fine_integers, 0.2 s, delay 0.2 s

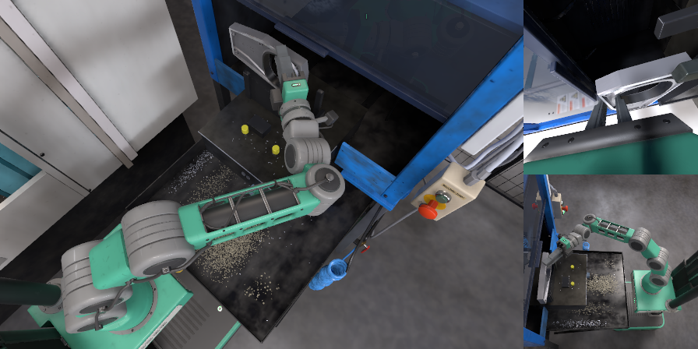R 715 29 505, 62 78 3, -2 5 -100, 19. Camera 283 -311 1059, 29 29 -91, 66 -75 -3
71548,2885,50479,-14614,5499,-4993,1933

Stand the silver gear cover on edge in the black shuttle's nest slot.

71481,1988,50408,-14558,5499,-4979,0
